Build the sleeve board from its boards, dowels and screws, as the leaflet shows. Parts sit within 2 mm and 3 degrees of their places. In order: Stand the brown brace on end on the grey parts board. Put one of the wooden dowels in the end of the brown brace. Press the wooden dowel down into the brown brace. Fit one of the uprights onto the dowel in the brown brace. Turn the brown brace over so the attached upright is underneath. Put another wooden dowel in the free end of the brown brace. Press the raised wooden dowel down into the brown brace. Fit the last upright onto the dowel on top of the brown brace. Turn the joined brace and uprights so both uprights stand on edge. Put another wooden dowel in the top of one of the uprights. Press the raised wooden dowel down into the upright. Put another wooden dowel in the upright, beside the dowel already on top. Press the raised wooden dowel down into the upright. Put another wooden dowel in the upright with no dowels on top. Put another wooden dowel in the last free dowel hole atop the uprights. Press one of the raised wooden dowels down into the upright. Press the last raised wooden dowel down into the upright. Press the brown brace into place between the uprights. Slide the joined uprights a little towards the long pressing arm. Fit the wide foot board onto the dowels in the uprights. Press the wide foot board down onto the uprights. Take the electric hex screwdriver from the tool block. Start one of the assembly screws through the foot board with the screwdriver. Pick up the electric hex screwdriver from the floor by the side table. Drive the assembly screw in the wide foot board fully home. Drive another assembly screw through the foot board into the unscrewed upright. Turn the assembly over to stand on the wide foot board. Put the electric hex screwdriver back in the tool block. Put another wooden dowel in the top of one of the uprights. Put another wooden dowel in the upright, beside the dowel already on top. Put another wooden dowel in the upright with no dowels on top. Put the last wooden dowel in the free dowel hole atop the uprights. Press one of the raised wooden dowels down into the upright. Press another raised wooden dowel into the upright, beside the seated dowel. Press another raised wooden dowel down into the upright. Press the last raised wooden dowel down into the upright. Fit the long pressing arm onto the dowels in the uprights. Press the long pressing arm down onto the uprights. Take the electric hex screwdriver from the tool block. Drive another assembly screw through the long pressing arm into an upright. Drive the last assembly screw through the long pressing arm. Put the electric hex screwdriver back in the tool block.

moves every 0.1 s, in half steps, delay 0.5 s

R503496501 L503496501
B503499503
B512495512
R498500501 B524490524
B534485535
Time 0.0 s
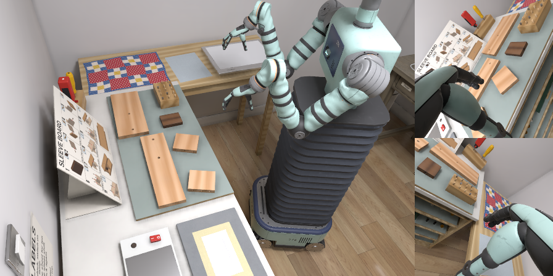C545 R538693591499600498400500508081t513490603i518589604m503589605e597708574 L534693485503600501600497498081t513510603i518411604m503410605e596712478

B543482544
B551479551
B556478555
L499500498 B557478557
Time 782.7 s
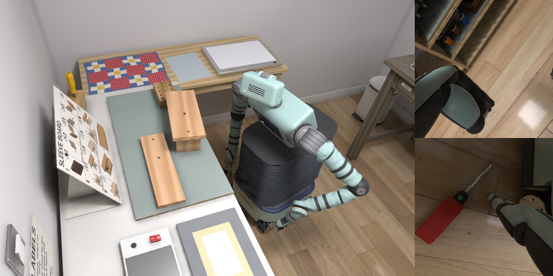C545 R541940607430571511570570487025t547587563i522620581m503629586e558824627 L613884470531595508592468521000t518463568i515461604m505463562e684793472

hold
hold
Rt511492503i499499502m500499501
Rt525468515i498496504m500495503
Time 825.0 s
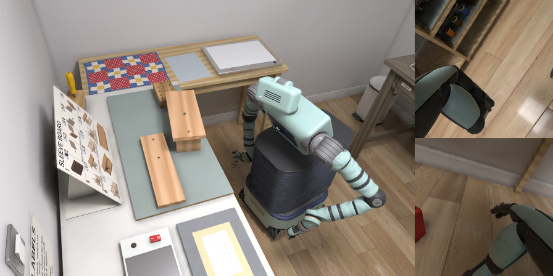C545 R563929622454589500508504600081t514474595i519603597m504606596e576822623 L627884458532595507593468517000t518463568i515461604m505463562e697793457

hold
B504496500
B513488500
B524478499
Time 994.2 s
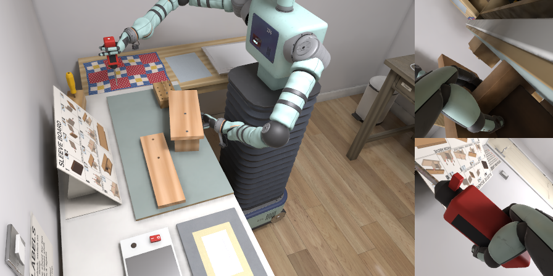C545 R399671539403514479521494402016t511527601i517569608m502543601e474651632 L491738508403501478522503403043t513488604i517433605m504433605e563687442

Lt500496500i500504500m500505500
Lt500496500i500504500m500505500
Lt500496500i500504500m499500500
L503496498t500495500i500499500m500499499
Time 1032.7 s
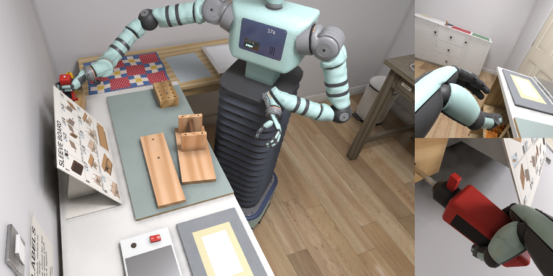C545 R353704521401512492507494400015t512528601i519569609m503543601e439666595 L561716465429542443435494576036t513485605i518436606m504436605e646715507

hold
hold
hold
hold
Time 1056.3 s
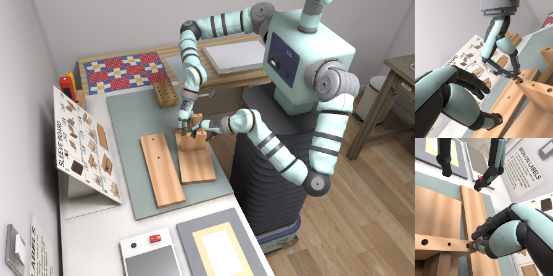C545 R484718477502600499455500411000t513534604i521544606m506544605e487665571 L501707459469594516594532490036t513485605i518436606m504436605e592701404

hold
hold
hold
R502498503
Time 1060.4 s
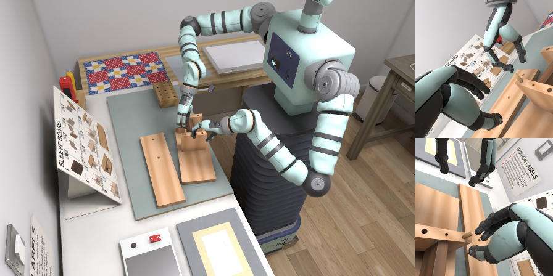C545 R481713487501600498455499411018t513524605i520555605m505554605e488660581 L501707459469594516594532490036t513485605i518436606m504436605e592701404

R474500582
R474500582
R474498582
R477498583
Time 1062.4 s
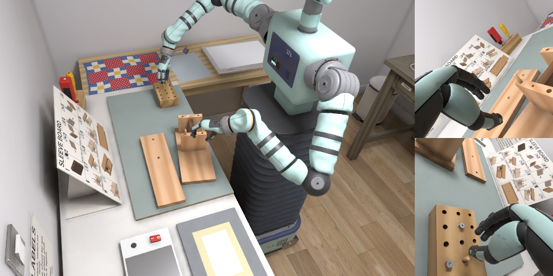C545 R454731574502600498455499411018t513524605i520555605m505554605e517650627 L501707459469594516594532490036t513485605i518436606m504436605e591701404

R502514499
R500512500
R502510499
R503506498e495500496
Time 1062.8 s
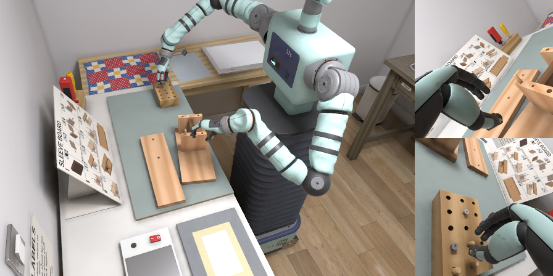C545 R453733575502600498455499411018t513524605i520555605m505554605e516652627 L501707459469594516594532490036t513485605i518436606m504436605e591701404

hold
hold
hold
hold
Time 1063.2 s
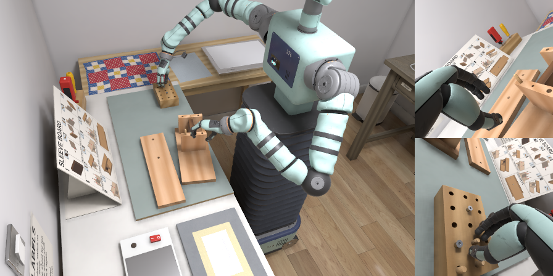C545 R453737575502600498455499411018t513524605i520555605m505554605e516655626 L501707459469594516594532490036t513485605i518436606m504436605e591701404

hold
Rt500501500i500499500m500499500
Rt500505500i500494500m500495500
R502498496
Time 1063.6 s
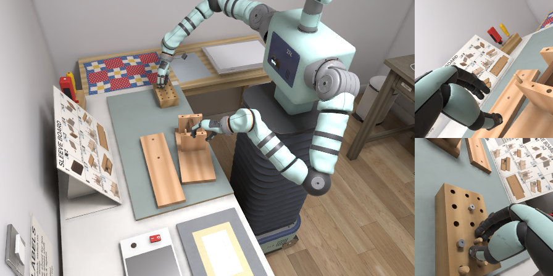C545 R453738575502600499455500411018t513524605i520555605m505554605e515654626 L501707459469594516594532490036t513485605i518436606m504436605e592701404

Rt500505500i500494500m500495500
Rt500505500i500494500m500494500
Rt500505500i500494500m500495500
R502498499t500506500i500494500m500494500
hold
R502498499t500505498i499497499m500498499
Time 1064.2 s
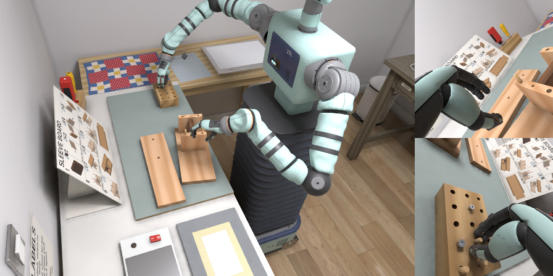C545 R453738575502600499455500411009t512528605i520549606m505550605e515654626 L501707459469594516594532490036t513485605i518436606m504436605e592701404

Rt501508496i499497498m500497497
hold
Rt501510497i499495499m499495498
hold
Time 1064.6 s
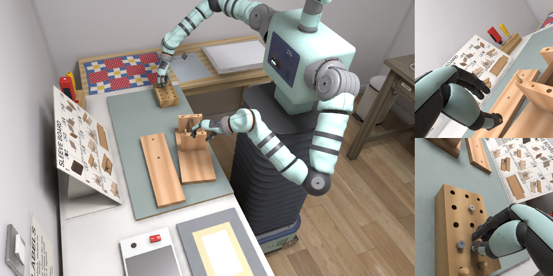C545 R453738575502600499455500411001t513531605i521544606m506545606e515654626 L501707459469594516594532490036t513485605i518436606m504436605e592701404

R502492499
R502486499
R503478498
R503472498
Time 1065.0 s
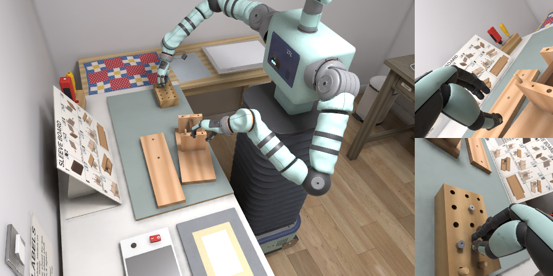C545 R453738575502600499455500411000t513532604i520543605m506545605e515654626 L501707459469594516594532490036t513485605i518436606m504436605e592701404

R503476498
R502478499t500503499
R503472494
R510464485
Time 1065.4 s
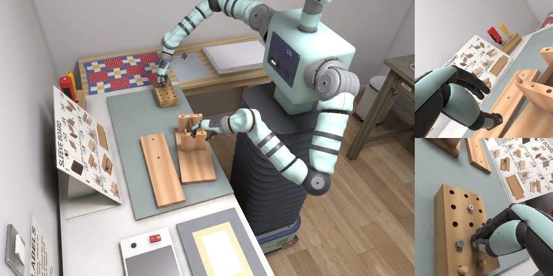C545 R452736575502600499455500411000t513537603i520540605m505541604e516653626 L501707459469594515594532490036t513485605i518436606m504436605e592701404

R517464467
R527466447
R536468435
R541470427
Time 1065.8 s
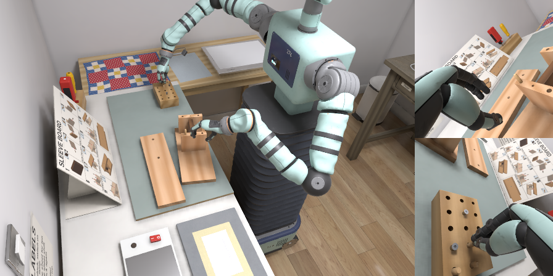C545 R453730574502600499455500411000t513538603i520540605m505541604e516649627 L501707459469594516594532490036t513485605i518436606m504436605e592701404

R543470426
R543470426
R543470426
R542472429
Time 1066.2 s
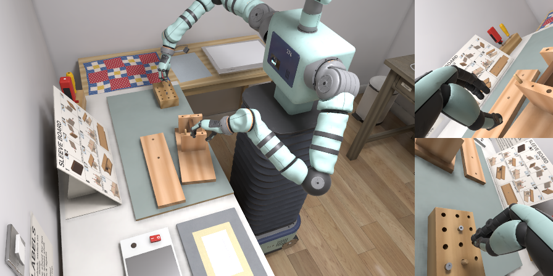C545 R457724566502600499455500411000t513538603i520540605m505541604e516644627 L501707459469594515594532490036t513485605i518436606m504436605e592701404

R541474427
R540478426
R540486426
R541492423
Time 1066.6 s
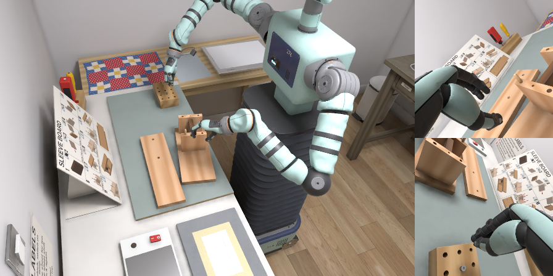C545 R467717548501600499455500411000t513538603i520540605m505541604e513642624 L501707459469594516594532490036t513485605i518436606m504436605e592701404

R539496424e459532454
R538498427
R540496426
R540494426
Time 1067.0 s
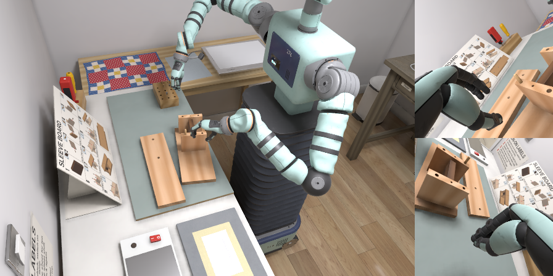C545 R476714532502600499455500411000t513538603i520540605m505541604e506647619 L501707459469594515594532490036t513485605i518436606m504436605e592701404

R543496426
R544496428
R543494426
R542496425
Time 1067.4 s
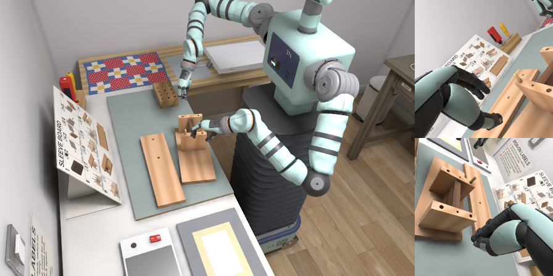C545 R483713517502600499455500411000t513538603i520540605m505541604e498654607 L501708459469594516594532490036t513485605i518436606m504436605e591702404

R537500429
R531504438
R523510452
R516514465
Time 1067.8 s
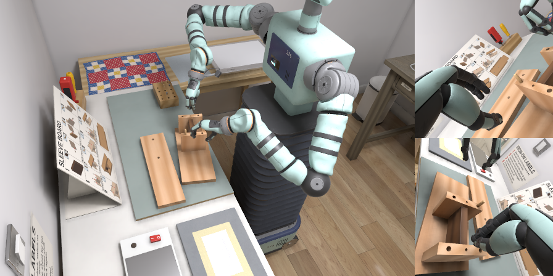C545 R492713500502600499455500411000t513538603i520540605m505541604e491661591 L501707459469594516594532490036t513485605i518436606m504436605e591702404

R512508477
R506504487
R504500495
hold
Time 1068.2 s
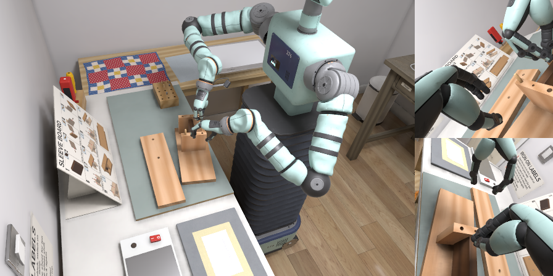C545 R499714485502600499455500411000t513538603i520540605m505541604e488667575 L501707459469594516594532490036t513485605i518436606m504436605e591702404

hold
R500486504
R497478511t500499500i500502500m501503500
R485480534t500492501i501510501m501509501
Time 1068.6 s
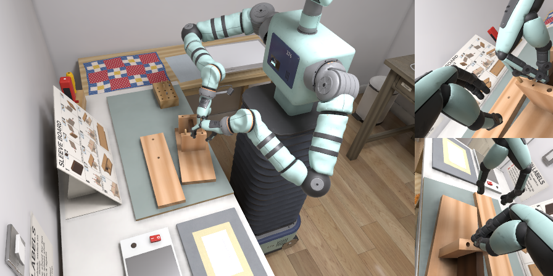C545 R501716480502600499455500411000t513538603i520540605m505541604e488669571 L501707459469594516594532490036t513485605i518436606m504436605e591702404

R473486560t500487501i501513501m501513501
R466492576t500488501i500512500m500511501
R464498581t500492501
R465498583
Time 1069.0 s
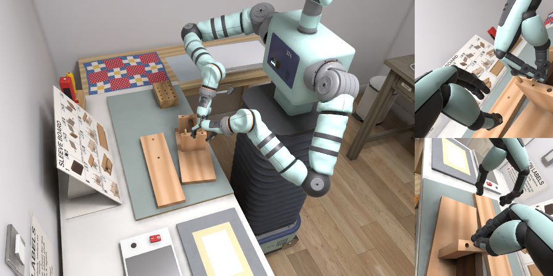C545 R501714481502600499455500411000t513538603i520540605m505541604e488667572 L501707459469594516594532490036t513485605i518436606m504436605e591702404

R467498582
R466500580
R465502579
R464500577
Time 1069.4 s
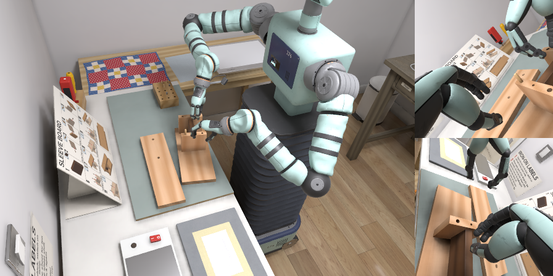C545 R492713498502600498455499411016t513526604i520554605m505554605e490662589 L501707459469594516594532490036t513485605i518436606m504436605e591702404

R462498578
R463496580
R465498579
R462504578
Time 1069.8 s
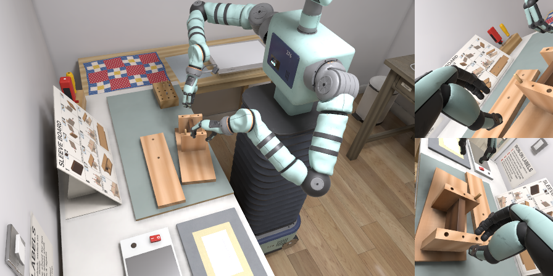C545 R485713514502600498455499411017t513525605i520554605m505554605e498655607 L501707459469594516594532490036t513485605i518436606m504436605e591702404

R459510577
R458516575
R458522575
R460524574
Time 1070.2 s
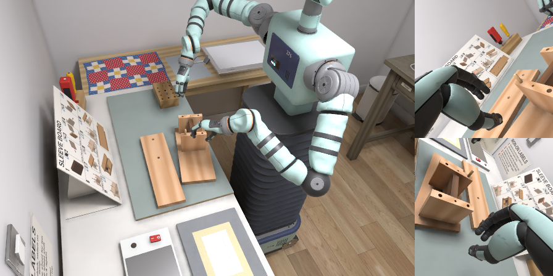C545 R475713534502600498455499411017t513525605i520554605m505554605e507646619 L501707459469594516594532490036t513485605i518436606m504436605e591702404

R461524572
R461524572
R461526572
R468532568
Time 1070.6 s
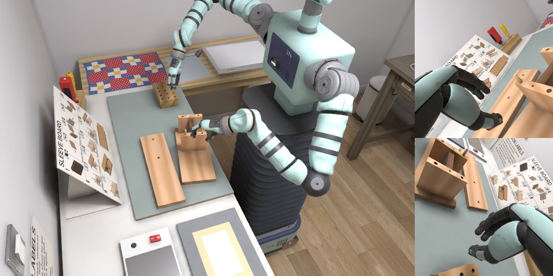C545 R466717549502600498455499411017t513525605i520554605m505554605e513642625 L501707459469594516594532490036t513485605i518436606m504436605e591702404

R476536558
R484532540e495520496
R493524520
R500514507
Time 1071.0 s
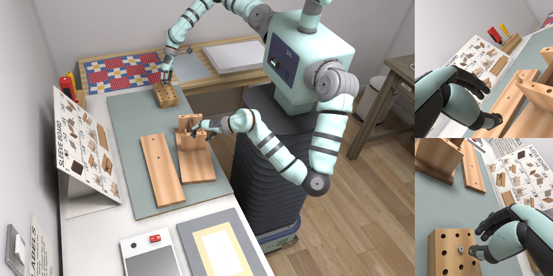C545 R457724565502600498455499411017t513525605i520554605m505554605e516645627 L501707459469594516594532490036t513485605i518436606m504436605e591702404

R503510501
R503508498
R503512501
R503514501
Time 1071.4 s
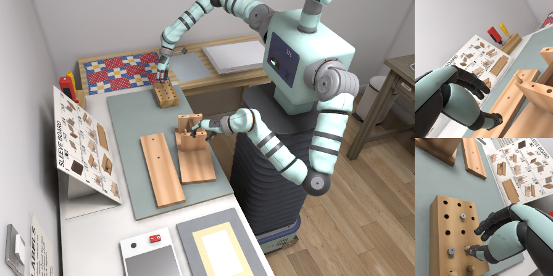C545 R453731575502600498455499411017t513525605i520554605m505554605e516649626 L501707459469594515594532490036t513485605i518436606m504436605e592701404

R502514499
R503510498
R503506498
hold
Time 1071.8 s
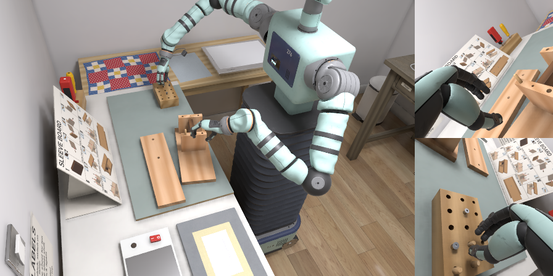C545 R453734575502600498455499411017t513525605i520554605m505554605e515651626 L501707459469594516594532490036t513485605i518436606m504436605e592701404

hold
hold
hold
hold
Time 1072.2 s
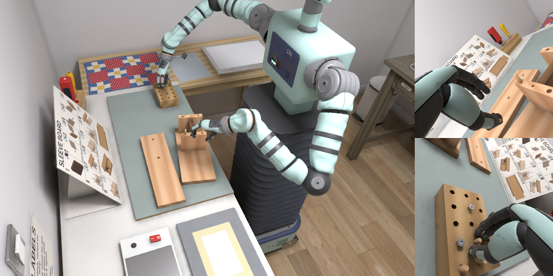C545 R453738575502600499455499411017t513525605i520554605m505554605e515654626 L501707459469594516594532490036t513485605i518436606m504436605e592701404

R502496496
hold
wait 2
Rt500506500i500496500m500495500
hold
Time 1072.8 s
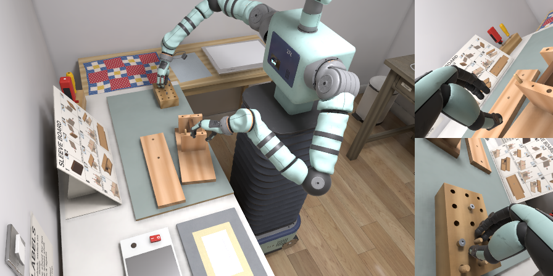C545 R453738575502600499455500411017t513525605i520554605m505554605e515654626 L501707459469594516594532490036t513485605i518436606m504436605e592701404

Rt500506500i500496500m500495500
Rt500506500i500495500m500495500
Rt500505500m500495500
Rt500505500i500495500m500495500
Rt500501500i500495500m500495500
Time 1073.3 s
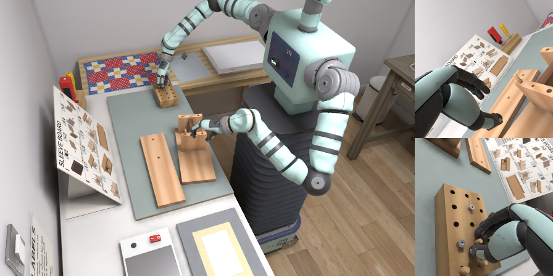C545 R453738575502600499455500411011t513528605i520552605m505551605e515654625 L501707459469594516594532490036t513485605i518436606m504436605e592701404

Rt500504498i499499499m500499499
Rt500509497i499498499m500498498
Rt501510496i499498498
Ri499496499m500497498
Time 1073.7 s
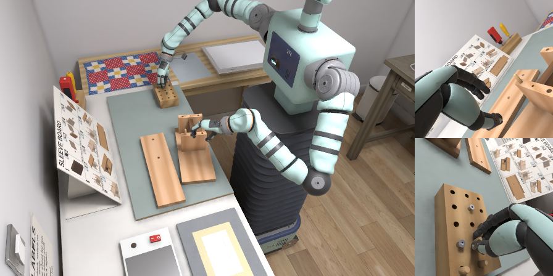C545 R453738575502600499455499411001t513533605i520547606m505546606e515654626 L501707459469594516594532490036t513485605i518436606m504436605e592701404

Rt501508497
hold
Rt500508498
hold
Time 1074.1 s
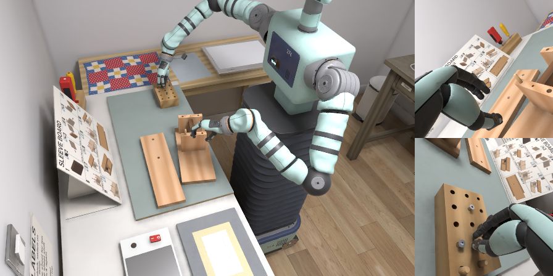C545 R453738575502600499455500411000t513534605i520547605m505546605e515654626 L501707459469594516594532490036t513485605i518436606m504436605e592701404

hold
hold
hold
hold
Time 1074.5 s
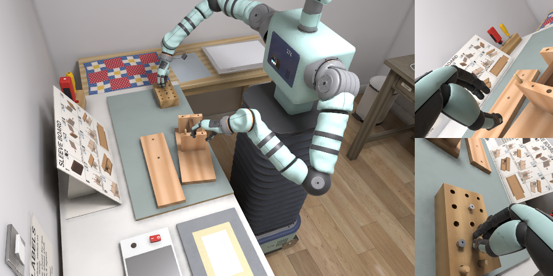C545 R453738575502600499455500411000t513534604i520547606m506546605e515654626 L501707459469594516594532490036t513485605i518436606m504436605e592701404

hold
R503494498
R503490498
R503486498
